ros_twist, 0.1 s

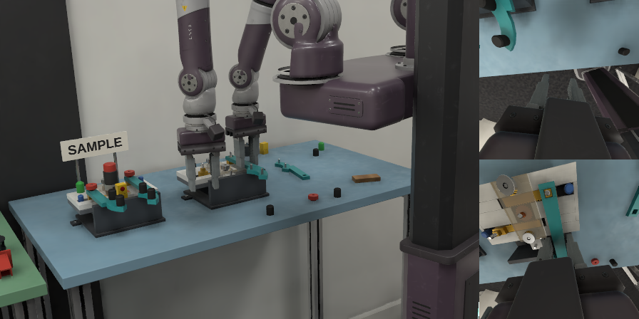R 424 2 87, 1 0 -100, -24 -97 0, 30. L 298 259 119, 1 0 -100, -51 -86 -1, 39. Base. Camera -671 1072 527, 70 -66 -27, -70 -71 -5

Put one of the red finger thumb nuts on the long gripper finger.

right_twist: {linear: {x: 0.001, y: -0.020, z: 0.090}, angular: {x: 0.00, y: 0.00, z: 0.00}}
right_gripper: {position: 0.036}
left_twist: {linear: {x: 0.000, y: 0.000, z: 0.000}, angular: {x: 0.00, y: 0.00, z: 0.00}}
left_gripper: {position: 0.039}
cmd_vel: {linear: {x: 0.000, y: 0.000}, angular: {z: 0.00}}
